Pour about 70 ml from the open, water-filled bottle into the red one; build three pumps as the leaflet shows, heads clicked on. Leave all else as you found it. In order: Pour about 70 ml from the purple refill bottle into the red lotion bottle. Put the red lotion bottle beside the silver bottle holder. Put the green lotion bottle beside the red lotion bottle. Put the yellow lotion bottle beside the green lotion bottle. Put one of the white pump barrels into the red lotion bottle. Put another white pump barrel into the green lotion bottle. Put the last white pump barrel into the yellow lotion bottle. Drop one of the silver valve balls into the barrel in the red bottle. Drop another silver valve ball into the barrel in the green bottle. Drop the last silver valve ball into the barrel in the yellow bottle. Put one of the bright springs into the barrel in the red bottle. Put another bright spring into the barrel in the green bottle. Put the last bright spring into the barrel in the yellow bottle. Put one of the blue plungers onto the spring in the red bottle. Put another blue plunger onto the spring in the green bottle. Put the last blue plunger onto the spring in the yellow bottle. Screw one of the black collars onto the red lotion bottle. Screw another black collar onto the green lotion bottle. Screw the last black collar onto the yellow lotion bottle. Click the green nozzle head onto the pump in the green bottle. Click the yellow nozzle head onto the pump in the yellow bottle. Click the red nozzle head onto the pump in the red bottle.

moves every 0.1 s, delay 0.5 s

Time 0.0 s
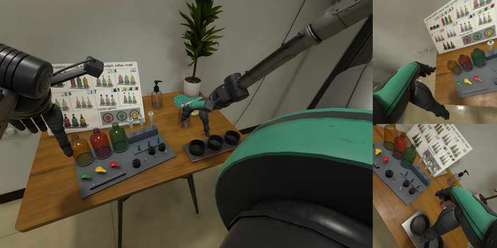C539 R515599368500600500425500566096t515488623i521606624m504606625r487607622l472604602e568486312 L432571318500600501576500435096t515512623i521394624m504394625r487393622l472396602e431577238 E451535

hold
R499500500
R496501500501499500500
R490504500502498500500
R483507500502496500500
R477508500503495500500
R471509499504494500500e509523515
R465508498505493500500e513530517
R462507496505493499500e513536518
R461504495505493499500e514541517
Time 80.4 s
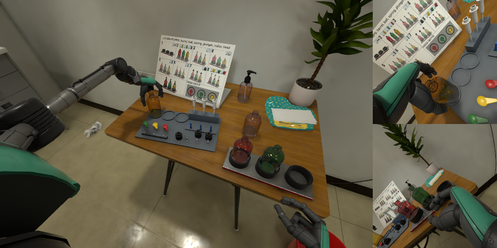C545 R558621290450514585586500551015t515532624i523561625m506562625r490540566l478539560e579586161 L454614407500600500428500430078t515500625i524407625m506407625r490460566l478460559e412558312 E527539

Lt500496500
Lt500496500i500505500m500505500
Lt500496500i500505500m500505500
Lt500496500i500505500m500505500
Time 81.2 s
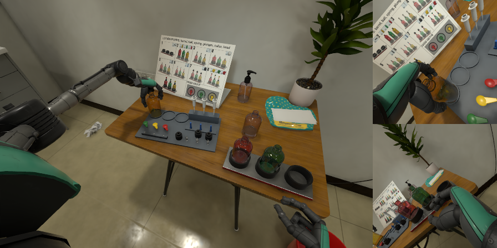C545 R558621290450514585586500551015t515532624i523561625m506562625r490540566l478539560e579586161 L454616407500600500428500430067t515495624i524413625m506413625r490460566l478460559e413559312 E527539

Lt500501500m501505500
Lt500496500i499503500m500501500
Lt500488499i499506499m500504498r500500498l501500498
Lt501481498i499508499m500506498r500500497
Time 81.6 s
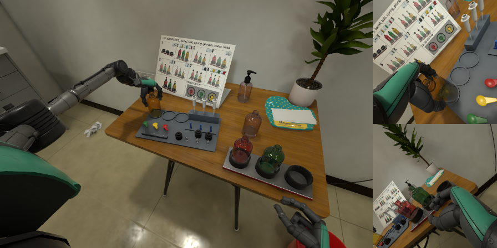C545 R558621290450514585586500551015t515532624i523561625m506562625r490540566l478539560e579586161 L454616407500600500428500430057t515491624i524419625m506419625r490460566l478460559e413559312 E527539

Lt501481498i499508499m500507498r500500497l501499497
L500498500t501481498i499510499m500509498r500500497
L503489498r500500497l501500498
L507480495r500500497l500500498
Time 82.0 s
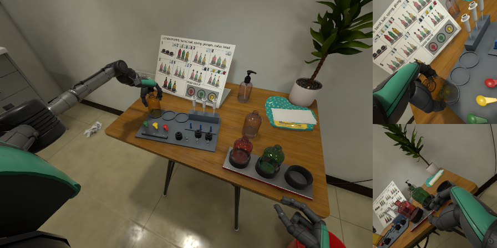C545 R558621290450514585586500551015t515532624i523561625m506562625r490540566l478539560e579586161 L454616407500600500428500430056t515491624i524420626m506421626r490460566l478460559e413559312 E527539

L515479489500501500500r500500497l500500498
L523484483e489492496
L533488477500501500500r500499497l500499498e489493495
L539488473500501500500e491495496
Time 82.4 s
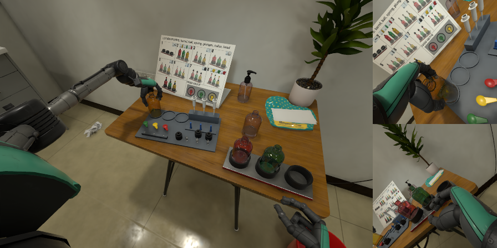C545 R558621290450514585586500551015t515532624i523561625m506562625r490540566l478539560e579586161 L455615407500600500428500430053t515489624i524421625m506422625r490460562l479460556e413559312 E527539

L542489470499502500500e495497497
L543489469499502500500r500499499l500499498
L543488470
L543489469500502500500
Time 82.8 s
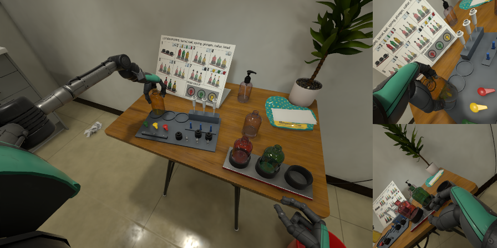C545 R558621290450514585586500551015t515532624i523561625m506562625r490540566l478539560e579586161 L462608402500600501428500431053t515489624i524421625m506422625r490460559l479460554e409556310 E527539

L544488469r500499499
L544488470499502499500
L544489470499502499500
L543489469
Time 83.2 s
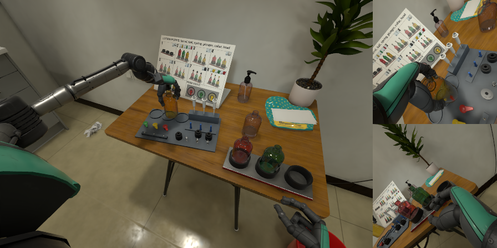C545 R558621290450514585586500551015t515532624i523561625m506562625r490540566l478539560e579586161 L479603389500600501426500432053t515489624i524421625m506422625r490459557l478458551e406554309 E527539

L543488469500502500500e519503510
L543488469e522503511
L543488470500502500500e526504512
L543489469
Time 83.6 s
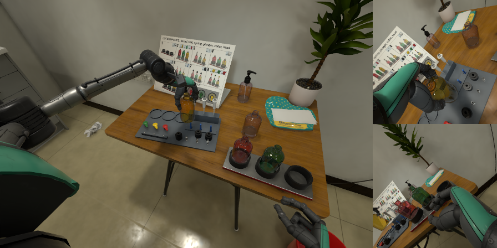C545 R558621290450514585586500551015t515532624i523561625m506562625r490540566l478539560e579586161 L497598377500600501425501434053t515489624i524421625m506422625r490458556l478458550e409556311 E527539

L543489470500502500500
L544488469
L543488469500502500500
L543488469
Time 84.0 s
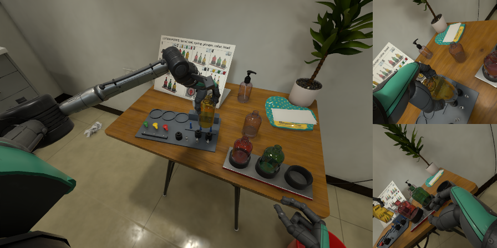C545 R558621290450514585586500551015t515532624i523561625m506562625r490540566l478539560e579586161 L515593364500600501424501436053t515489624i524421625m506422625r490458556l478458550e417557314 E527539

L543489470500502500500
L543488470e542496505
L543489469500501500500e542494503
L543488469500501500500
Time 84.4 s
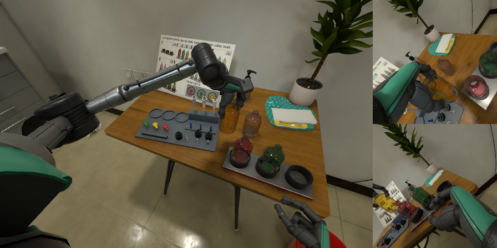C545 R558621290450514585586500551015t515532624i523561625m506562625r490540566l478539560e579586161 L533588351500600501422501437053t515489624i524421625m506422625r490458556l478458550e430560319 E527539

L542488470500502500500
L541489471
L537491474500501500500
L532494478
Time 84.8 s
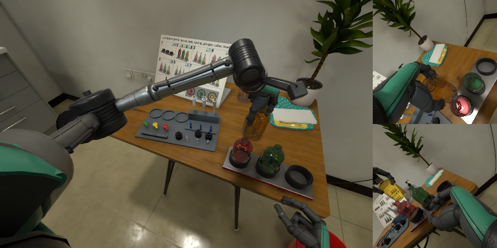C545 R558621290450514585586500551015t515532624i523561625m506562625r490540566l478539560e579586161 L550584338500600501421501439053t515489624i524421625m506422625r490458556l478458550e446560321 E527539

L526505481500501500500
L521516485
L517529487501501499500e510509492
L515539489501502499500e507512492
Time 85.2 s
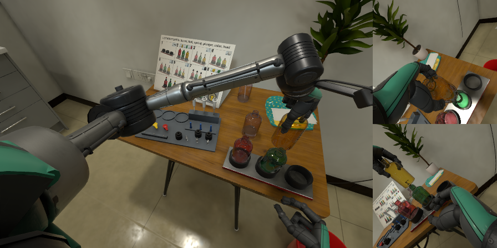C545 R558621290450514585586500551015t515532624i523561625m506562625r490540566l478539560e579586161 L566580327500600500420500440053t515489624i524421625m506422625r490458556l478458550e464558320 E527539

L513542490
R500500500 L511540492
L507531495
L503523497500501500500
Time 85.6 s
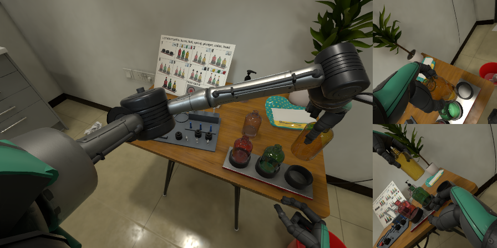C545 R558621290450514585586500551015t515532624i523561625m506562625r490540566l478539560e579586161 L577581319499600500419500441053t515489624i524421625m506422625r490458556l478458550e476557317 E527539

L500511499
L500504499
hold
hold
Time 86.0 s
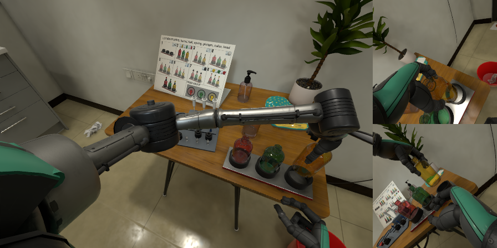C545 R558621290450514585586500551015t515532624i523561625m506562625r490540566l478539560e579586161 L583600315500600501418500443053t515489624i524421625m506422625r490458556l478458550e479563313 E527539

L499506501499499499500
L499513502497499498500
L499517502
L500517501
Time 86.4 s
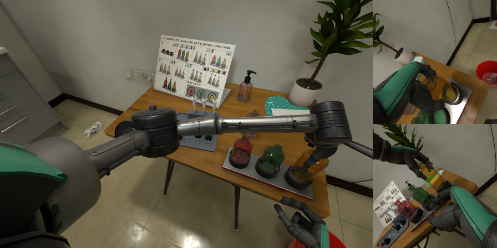C545 R558621290450514585586500551015t515532624i523561625m506562625r490540566l478539560e579586161 L584604314500600501418500443053t515489624i524421625m506422625r490458556l478458550e479566311 E527539

L500516500
L500513499
L499507499t502481498i500510499m499508499r499499500
hold
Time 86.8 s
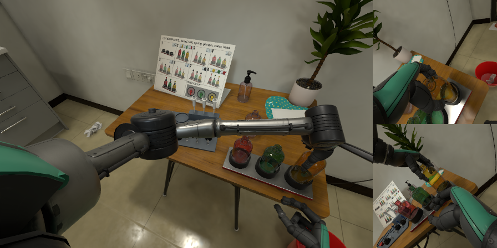C545 R558621290450514585586500551015t515532624i523561625m506562625r490540566l478539560e579586161 L584607314501600498418500443053t515489624i524421625m506422625r490458556l478458550e478567311 E527539

hold
hold
Lt501490500i500505500m500504500
Lt499500500i499500500m501500500
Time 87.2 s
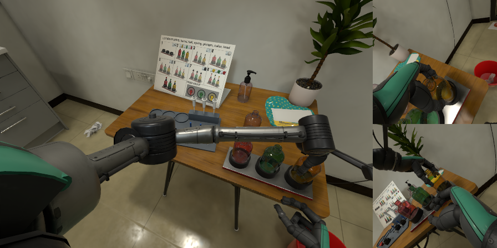C545 R558621290450514585586500551015t515532624i523561625m506562625r490540566l478539560e579586161 L584613314502600498418500443053t515490624i524421625m506422625r490458556l478458550e477570310 E527539

Lt500501500i500499500m500499500
Lt500501500i500498500m500498500
L500501500t500502500i500498500m500498500
Lt500502500i500497500m500497500
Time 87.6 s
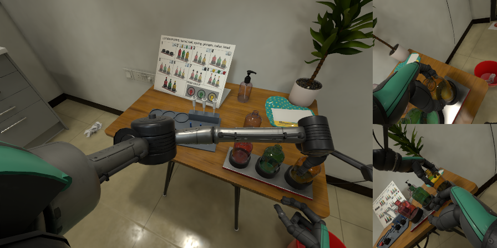C545 R558621290450514585586500551015t515532624i523561625m506562625r490540566l478539560e579586161 L584613314502600498418501443053t515490624i524421625m505422625r490457556l478458550e477570310 E527539

Lt500507500i500491500m500490500r500502503l500502503
Lt500508500i500489500m500488500r500501503l500501503
Lt500506500r500502506l501502506
Lt500502500r500500504l501501503
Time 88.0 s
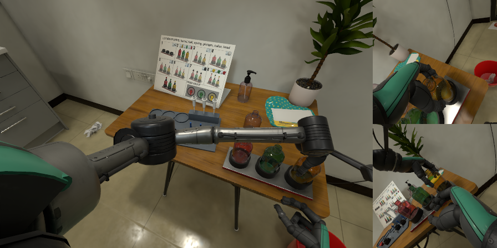C545 R558621290450514585586500551015t515532624i523561625m506562625r490540566l478539560e579586161 L584614314502600498418500443057t515492624i524419625m506420625r490457556l478458550e477570310 E527539

Lr500500502
Li499500500r500500502l500500502
L500493500t500495500i499505500m501506500r500501504l500501504
L500480501t500489500i500511500m501511500e500490506
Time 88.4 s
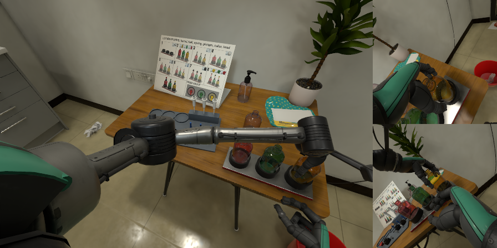C545 R558621290450514585586500551015t515532624i523561625m506562625r490540566l478539560e579586161 L584614314502600498418500443075t515499625i524409626m506409625r490458559l478459553e477570310 E527539

L496469505t500489500i500511500m500512500l501500502
L489464511t500489500i500511500m500512500
L480467520t500490500i500512500m500512500
L472473527t500490500i500505500m500505500
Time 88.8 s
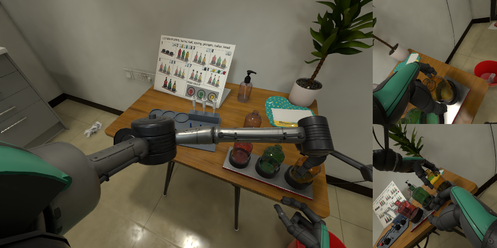C545 R558621290450514585586500551015t515532624i523561625m506562625r490540566l478539560e579586161 L584614314501600498418500443077t515500624i524407625m506407625r490459563l478460557e477570310 E527539

L465483533t500497500i500505500m500504500
L462491537t500497500
L461497539t500499500i500502500e462495510
L461499539t500492499i500504499m500504499r500500499l500500499
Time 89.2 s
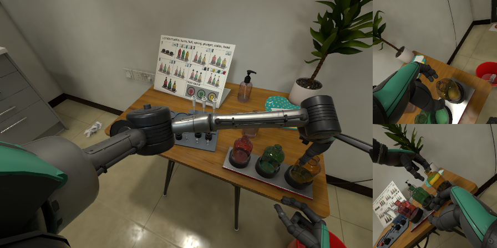C545 R558621290450514585586500551015t515532624i523561625m506562625r490540566l478539560e579586161 L581601318502600498418501443050t515487625i524421626m506422625r490460566l479461560e476566313 E527539

L461499539501501500500t500498500i500502500m500501500r501500500
L461500538i500499500m500499500l500501500
L460500539i500498500m500498500r500500501l500500501
L460500539i500499500m500499500
